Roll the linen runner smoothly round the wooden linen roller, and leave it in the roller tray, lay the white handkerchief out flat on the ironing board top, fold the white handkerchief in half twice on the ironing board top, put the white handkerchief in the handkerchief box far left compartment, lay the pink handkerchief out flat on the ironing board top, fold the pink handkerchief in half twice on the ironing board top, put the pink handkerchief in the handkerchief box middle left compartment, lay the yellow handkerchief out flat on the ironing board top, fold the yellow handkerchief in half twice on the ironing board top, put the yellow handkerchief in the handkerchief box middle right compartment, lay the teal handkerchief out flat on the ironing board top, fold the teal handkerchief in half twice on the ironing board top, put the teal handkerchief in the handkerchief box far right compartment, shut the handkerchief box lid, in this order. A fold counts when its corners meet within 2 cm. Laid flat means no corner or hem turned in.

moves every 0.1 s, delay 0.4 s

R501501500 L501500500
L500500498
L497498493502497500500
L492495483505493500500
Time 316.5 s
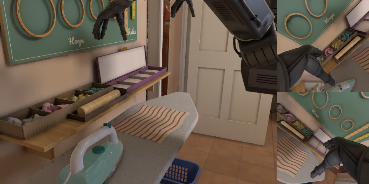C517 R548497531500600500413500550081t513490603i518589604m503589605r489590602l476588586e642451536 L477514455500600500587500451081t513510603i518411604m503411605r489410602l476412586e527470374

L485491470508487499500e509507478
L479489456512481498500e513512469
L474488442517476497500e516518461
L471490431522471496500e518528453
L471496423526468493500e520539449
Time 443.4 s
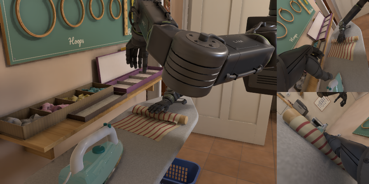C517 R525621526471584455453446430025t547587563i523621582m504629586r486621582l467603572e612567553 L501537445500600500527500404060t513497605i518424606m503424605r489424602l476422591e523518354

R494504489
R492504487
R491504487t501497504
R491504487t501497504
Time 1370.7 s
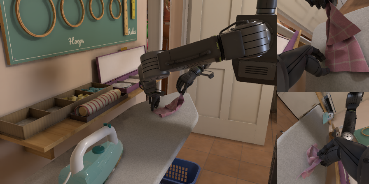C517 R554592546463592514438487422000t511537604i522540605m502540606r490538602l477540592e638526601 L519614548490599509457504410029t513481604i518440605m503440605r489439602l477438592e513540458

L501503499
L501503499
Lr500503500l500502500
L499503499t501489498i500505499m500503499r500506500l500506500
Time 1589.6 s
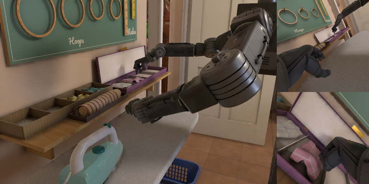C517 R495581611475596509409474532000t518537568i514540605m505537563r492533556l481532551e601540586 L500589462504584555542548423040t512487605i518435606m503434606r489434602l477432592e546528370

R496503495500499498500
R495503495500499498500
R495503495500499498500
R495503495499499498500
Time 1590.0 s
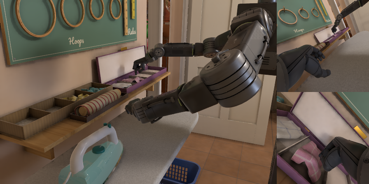C517 R494582610477597508408475532000t518537568i514540605m505537563r492533556l481532551e599540585 L500589462504584555542548423040t512487605i518435606m503434606r489434602l477432592e546528370

R495503494
R496503495499498498500
R497504495499498498500
R497504496499498497500
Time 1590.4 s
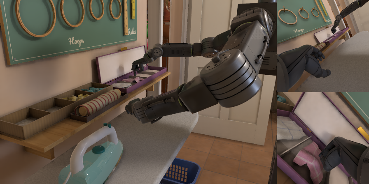C517 R492583608479597507408477531000t518537568i514540605m505537563r492533556l481532551e597540584 L500588462504584555542548423040t512487605i518435606m503434606r489434602l477432592e546528370

R497505495499498497500
R497505495499498497500
R497505496499498497500
R498506496
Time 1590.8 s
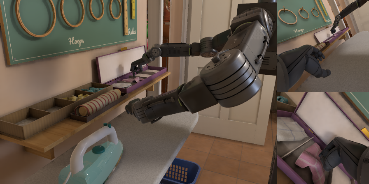C517 R491584607481598506407480530000t518537568i514540605m505537563r492533556l481532551e594539582 L500588462504584555542548423040t512487605i518435606m503434606r489434602l477432592e546528370

R499507497
R501508498
R502508498
R502508498
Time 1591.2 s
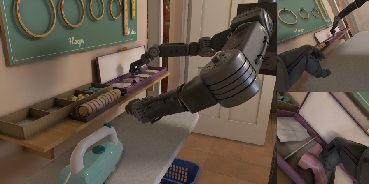C517 R490585605484599504405483528000t518537568i514540605m505537563r492533556l481532551e592538581 L500588462504584555542548423040t512487605i518435606m503434606r489434602l477432592e546528370

R502508498
R502508498
R502508497
R504507497
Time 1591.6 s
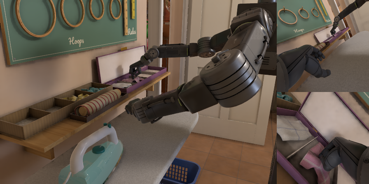C517 R490588605485599504405484527000t518537568i514540605m505537563r492533556l481532551e591539579 L500589462504584555542548423040t512487605i518435606m503434606r489434602l477432592e546528370

R505505496
R507504496
R508503497
R509502497
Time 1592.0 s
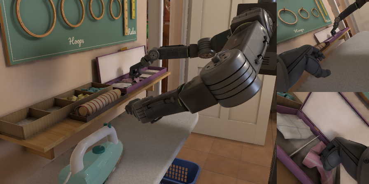C517 R490590604485599504405484527000t518537568i514540605m505537563r492533556l481532551e591540579 L500589462504584555542548423040t512487605i518435606m503434606r489434602l477432592e546528370

R509501497
R508501496
R508501496
R508501496e508500506
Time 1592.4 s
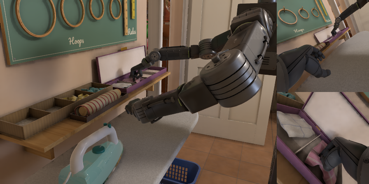C517 R492591603485599504405484527000t518537568i514540605m505537563r492533556l481532551e593541580 L500589462504584555542548423040t512487605i518435606m503434606r489434602l477432592e546528370

R508501495
R508501496
R508501496
R507501496
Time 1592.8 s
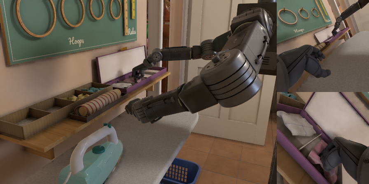C517 R494591602484599504405484527000t518537568i514540605m505537563r492533556l481532551e596542581 L500589462504584555542548423040t512487605i518435606m503434606r489434602l477432592e546528370

R507500497
R506498498
R505496499
R503494499
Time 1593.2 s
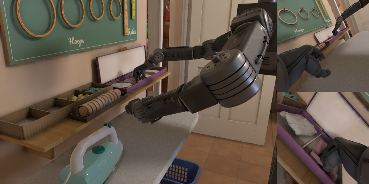C517 R496591601484599504405484527000t518537568i514540605m505537563r492533556l481532551e598543583 L500588462504584555542548423040t512487605i518435606m503434606r489434602l477432592e546528370

R501493499
R501492499
R501492498
R502492498
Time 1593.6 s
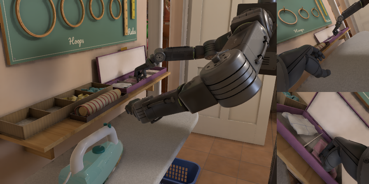C517 R497591600484599504405484527000t518537568i514540605m505537563r492533556l481532551e600543584 L500588462504584555542548423040t512487605i518435606m503434606r489434602l477432592e546528370

R503492498
R503493498
R503493497
R503493497
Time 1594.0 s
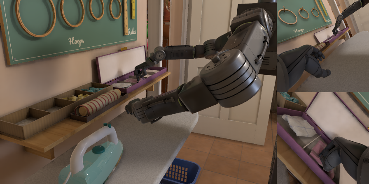C517 R497588600485599504405484527000t518537568i514540605m505537563r492533556l481532551e601542584 L500589462504584555542548423040t512487605i518435606m503434606r489434602l477432592e546528370

R503493496
R503493496
R503493496
R503493497
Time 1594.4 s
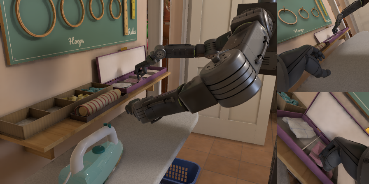C517 R498586599485599504405484527000t518537568i514540605m505537563r492533556l481532551e601542585 L500589462504584555542548423040t512487605i518435606m503434606r489434602l477432592e546528370

R503492497
R503492497
R503493496
R503493496
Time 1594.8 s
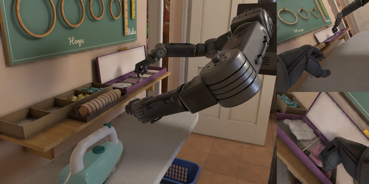C517 R498584598485599504405484527000t518537568i514540605m505537563r492533556l481532551e602541586 L500588462504584555542548423040t512487605i518435606m503434606r489434602l477432592e546528370

R503493496
R503493496
R503493496
R503493496
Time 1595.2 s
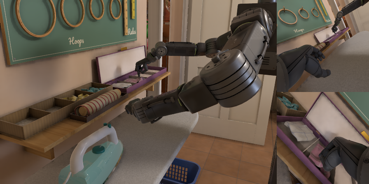C517 R499581597485599504405484527000t518537568i514540605m505537563r492533556l481532551e603541587 L500589462504584555542548423040t512487605i518435606m503434606r489434602l477432592e546528370

R503494497
R502493496
R502494497
R502495497
